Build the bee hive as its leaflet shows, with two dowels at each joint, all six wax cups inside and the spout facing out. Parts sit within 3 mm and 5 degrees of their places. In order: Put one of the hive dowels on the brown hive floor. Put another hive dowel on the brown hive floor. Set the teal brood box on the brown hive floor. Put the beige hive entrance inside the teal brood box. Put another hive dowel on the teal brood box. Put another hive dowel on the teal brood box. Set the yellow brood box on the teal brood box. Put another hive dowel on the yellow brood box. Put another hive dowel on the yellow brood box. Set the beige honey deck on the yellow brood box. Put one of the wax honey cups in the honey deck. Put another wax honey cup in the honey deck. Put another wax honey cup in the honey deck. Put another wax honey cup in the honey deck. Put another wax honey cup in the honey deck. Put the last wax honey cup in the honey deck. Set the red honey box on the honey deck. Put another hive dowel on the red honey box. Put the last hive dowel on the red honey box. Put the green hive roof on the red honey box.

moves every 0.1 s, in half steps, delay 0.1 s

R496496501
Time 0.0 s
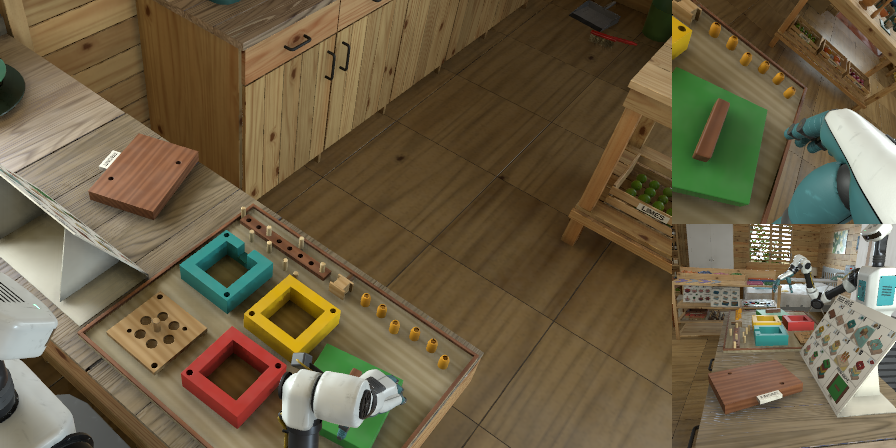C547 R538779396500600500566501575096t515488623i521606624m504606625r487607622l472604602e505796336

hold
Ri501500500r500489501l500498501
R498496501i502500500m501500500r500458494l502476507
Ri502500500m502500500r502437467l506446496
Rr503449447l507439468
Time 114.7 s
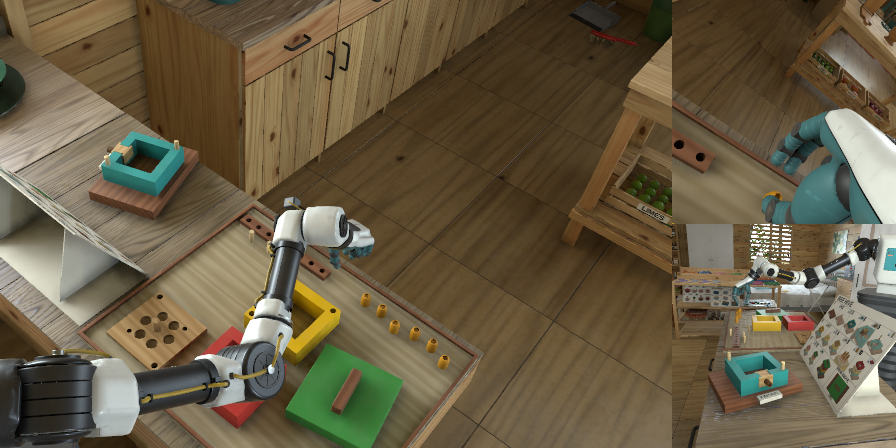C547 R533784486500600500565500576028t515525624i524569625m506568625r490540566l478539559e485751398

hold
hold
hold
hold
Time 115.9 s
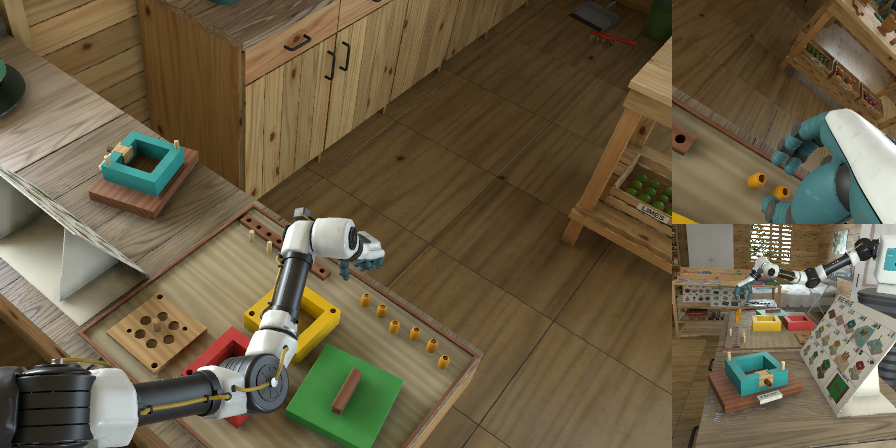C547 R536784482500600500566500575028t515525624i524569625m506568625r490540566l478539559e487751391

R422508493500496500500
R418518491500496500500
R430536491500496502500
R450546493
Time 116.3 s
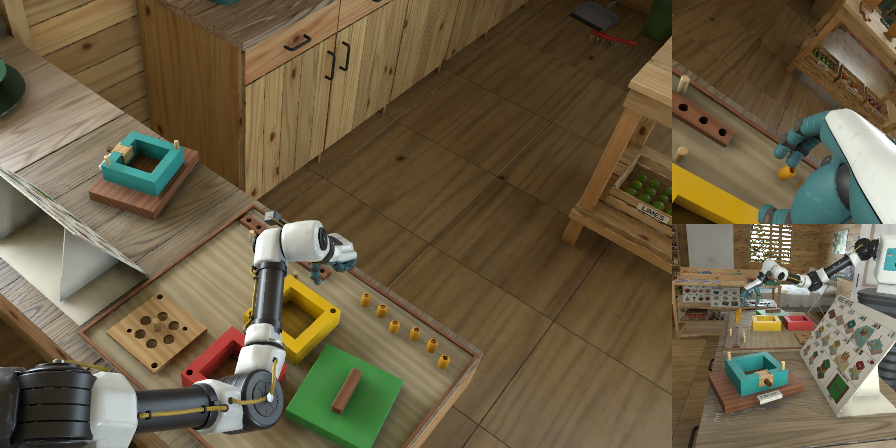C547 R520787481500600500564500576045t515517624i524577625m506577625r490540566l478539559e486757386

R470546496500498500500
R486534499500498500500
R494518499
hold
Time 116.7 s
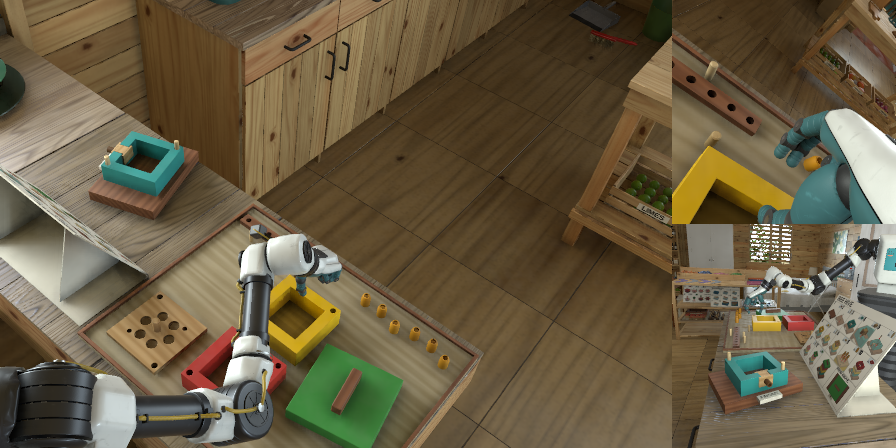C547 R515796481500600500563501577046t515516624i524577625m506577625r490540566l478539559e482762384

hold
hold
R498516498
R499538496
R499550496
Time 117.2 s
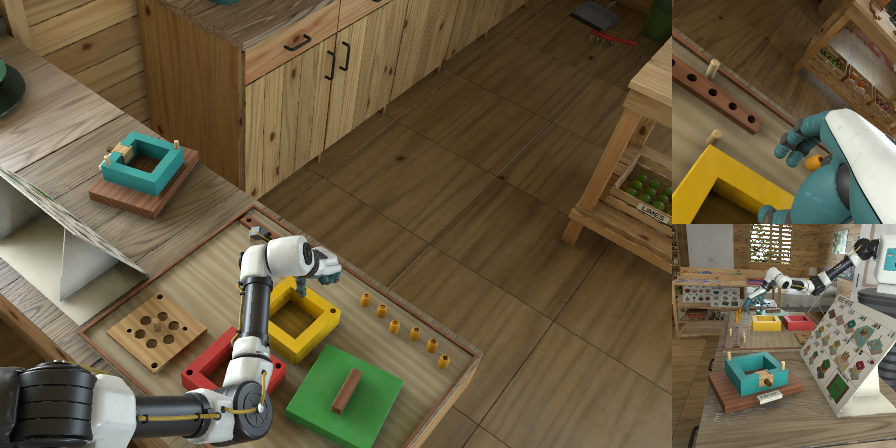C547 R515798480500600500563500577046t515516624i524577625m506577625r490540566l478539559e482763384

R501548496
R500540498
R496528497
R496512497
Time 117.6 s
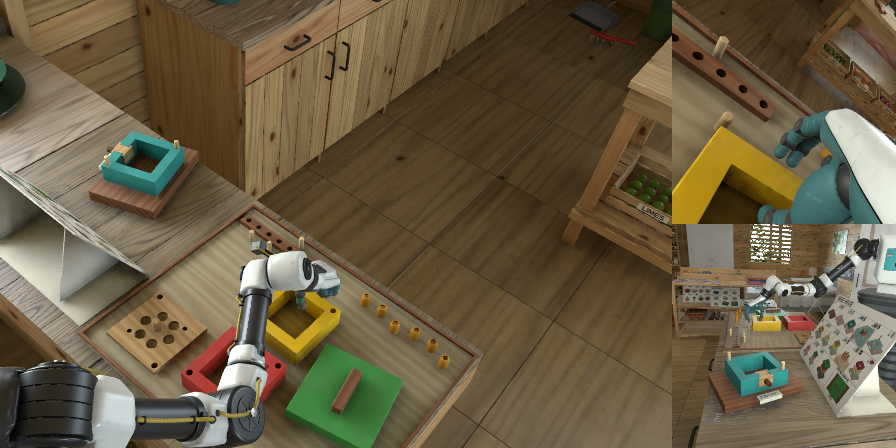C547 R515809480499600500563501577046t515516624i524577625m506577625r490540566l478539559e478766383

hold
hold
Rt501506500i497492500m498493500
Rt501516501i498493501m497493502
Rt502522498i499493501m498493502
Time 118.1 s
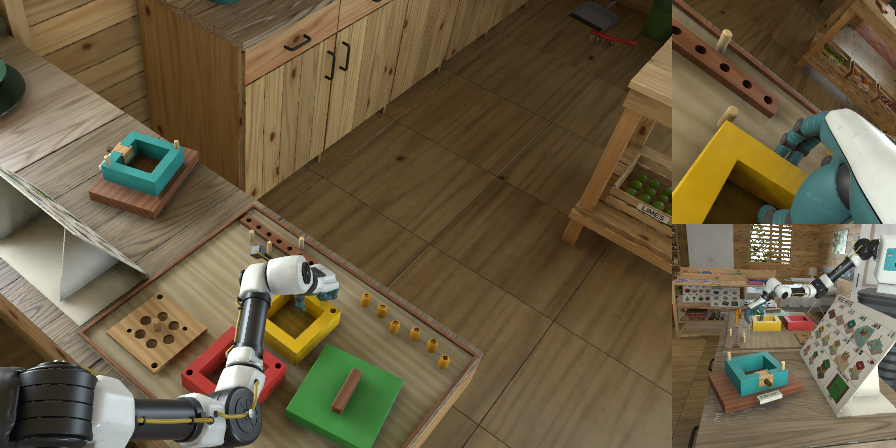C547 R515811480499600500563501577043t515517624i523576625m506576625r490540566l478539559e478767383

Rt503523497i500493501m499492501
Rt504526493i500493500m500490499
R498496500t503527491i499493500m500489498
Rt503529489i499493500m501488497
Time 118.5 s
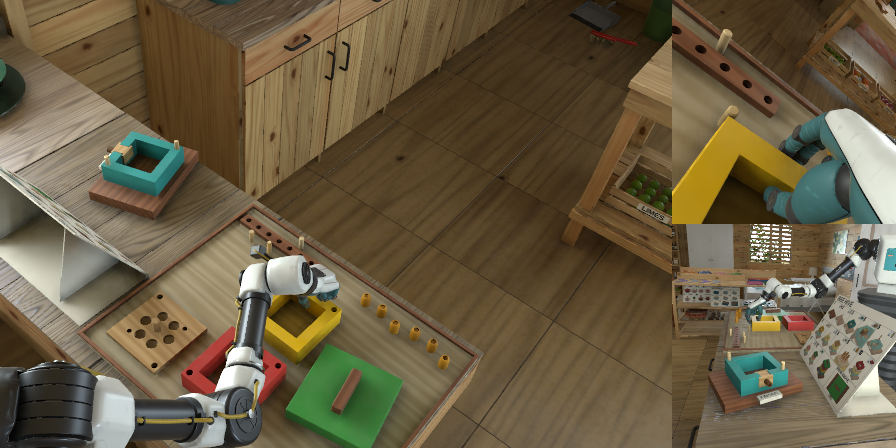C547 R515811480500600500563501577020t517534624i522570627m503570628r490540566l478539559e478767383

Rt502529488
Rt501530487i499490499
Rt501529488m500486496
Rt501528488
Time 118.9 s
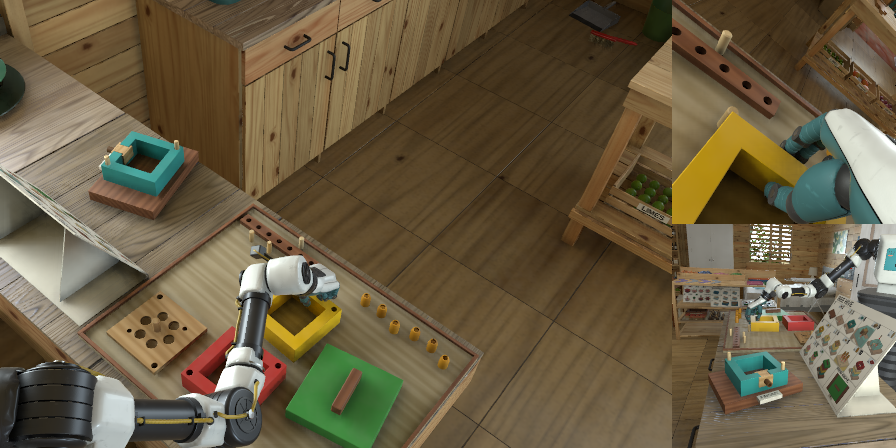C547 R515810480500600500563500577019t518538624i522573628m504571629r490540566l478539559e478767383

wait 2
R498492500
R498484500
R498472500
R498458500
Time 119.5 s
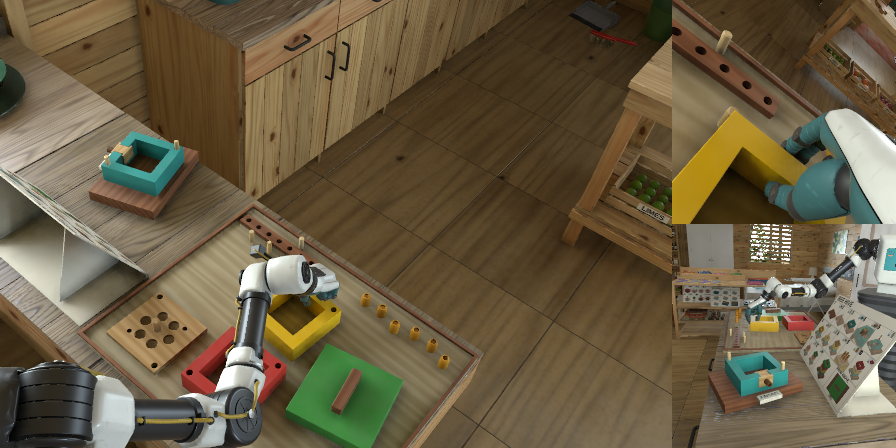C547 R515810480500600500563500577019t518539625i521574628m502572629r490540566l478539559e478767383

R496446497
R496442497
R498458498
hold
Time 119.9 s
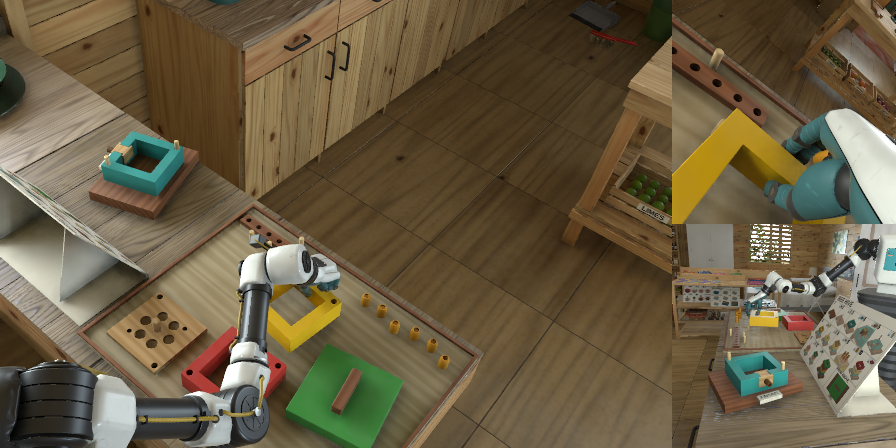C547 R515801480500600500563500577019t518539625i521574628m502572629r490540566l478539559e481764383

hold
hold
hold
R500462498498502502500
